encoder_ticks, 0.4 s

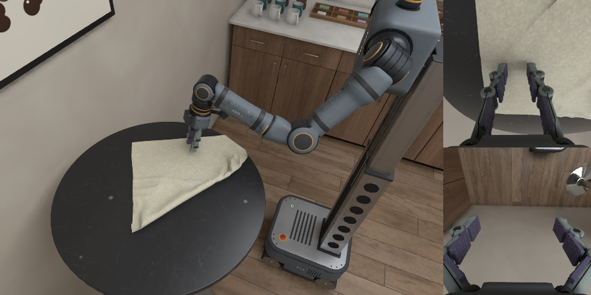R joints 4 143 113 142 -76 14, 401 -338 1417, 0 0 -100, 0 100 0, 106. L joints 28 25 84 16 -103 37, 567 403 1113, 15 14 -98, -67 74 0, 30. Torso joints 942. Camera 223 1088 1908, 22 -65 -73, -93 -38 5
2089,3677,3328,3662,1187,2204,106,2363,2335,3005,2230,879,2472,30,942

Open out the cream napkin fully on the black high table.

2087,3679,3327,3663,1189,2202,106,2307,2324,3086,2169,922,2492,30,942
